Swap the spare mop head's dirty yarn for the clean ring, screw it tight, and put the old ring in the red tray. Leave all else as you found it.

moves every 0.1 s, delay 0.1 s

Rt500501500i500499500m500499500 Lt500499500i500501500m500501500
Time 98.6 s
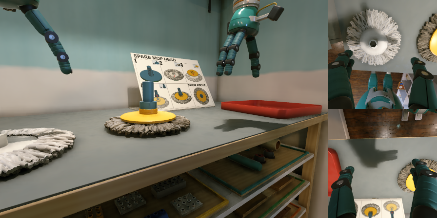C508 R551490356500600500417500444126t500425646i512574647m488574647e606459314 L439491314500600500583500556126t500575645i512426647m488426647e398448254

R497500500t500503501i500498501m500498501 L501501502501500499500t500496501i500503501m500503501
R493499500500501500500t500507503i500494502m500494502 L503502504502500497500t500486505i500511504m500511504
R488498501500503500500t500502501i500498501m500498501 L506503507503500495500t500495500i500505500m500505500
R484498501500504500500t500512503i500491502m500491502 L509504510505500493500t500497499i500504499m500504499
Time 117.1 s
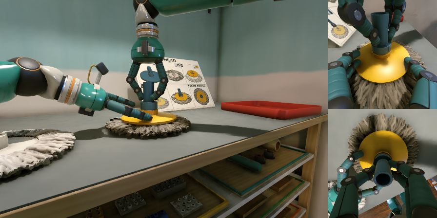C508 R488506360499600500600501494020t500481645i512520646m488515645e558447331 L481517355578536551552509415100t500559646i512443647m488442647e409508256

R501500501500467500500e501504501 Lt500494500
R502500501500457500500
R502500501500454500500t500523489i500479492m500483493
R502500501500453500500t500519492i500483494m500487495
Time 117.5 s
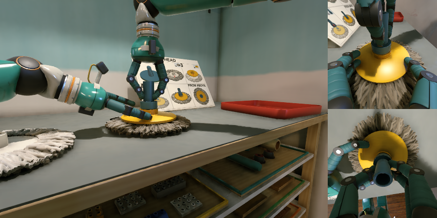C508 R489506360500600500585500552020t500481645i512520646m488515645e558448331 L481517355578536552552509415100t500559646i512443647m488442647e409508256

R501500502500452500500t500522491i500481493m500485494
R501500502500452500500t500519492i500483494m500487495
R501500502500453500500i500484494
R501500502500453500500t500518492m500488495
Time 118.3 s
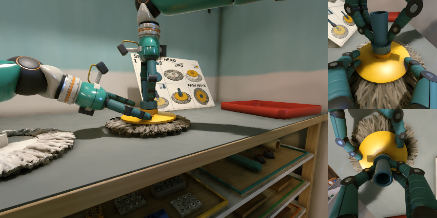C508 R490506361499600500460500592020t500481645i512520646m488516645e558447331 L481517355578536552552509415100t500559645i512443647m488442647e409508256

R499500502500463500500
R499500501500473500500
R499500501500485500500
Rt500520492i500483494m500486495
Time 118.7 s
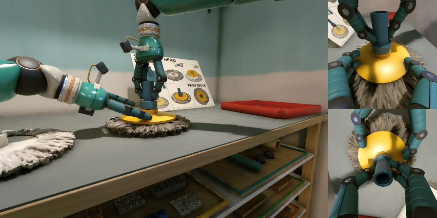C508 R489506361499600500427500568020t500481645i512520646m488516645e558447331 L481517355578536552552509415100t500559645i512443647m488442646e409508256

Rt500522490i500481492m500484494 Lm500506501
Rt500525488i500478491m500482492
Rt500520491i500483493m500485494
Rt500507497i500494498m500495498
Rt500499500i500501500m500501500
Rt500498500i500502500m500502500 Lm500506502
Rt500497500i500503500m500503500
Rt500496500i500504500m500504500
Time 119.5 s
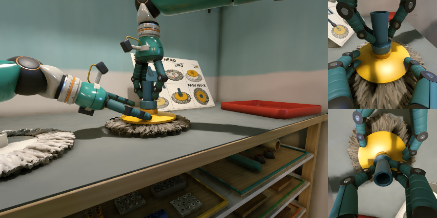C508 R489505361499600500426500567025t500478645i512522646m488518646e558447331 L481517355578536552552509415100t500559645i512443647m488442647e409508256

Rt500489500i500510500m500513500
Rt500491500i500508500m500514500
Ri500505500m500510500
Rm500504500
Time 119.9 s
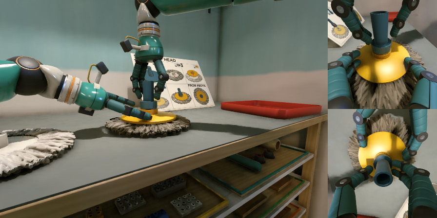C508 R489505361499600500426500567044t500469645i512530646m488530646e558447331 L481517355578536552553509415100t500559645i512443647m488442647e409508256

R500501501500501500500
R499501500500508500500
R498500500500517500500 Lm500506500
R499500500500532500500e499500500
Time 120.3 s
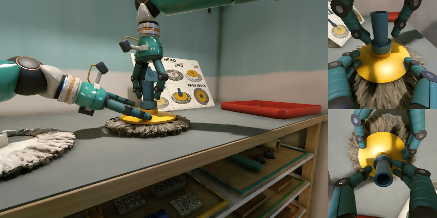C508 R489505360499600500435499576046t500468645i512531646m488532646e558447331 L481517355578536552553509415100t500559645i512443647m488442647e409508256

R499501501499546500500
R500501501499553500500
R500500501500554500500e500498500
R500501501500554500500
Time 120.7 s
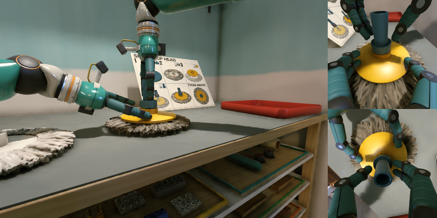C508 R489505360499600500494500600046t500468645i512531646m488532646e557445330 L481516355578536552552509415099t500559645i512443647m488442646e409507256

R500502501499554500500 Lt500495501
R499501501499553500500e499497499
R499501501500553500500
R500501501500554500500
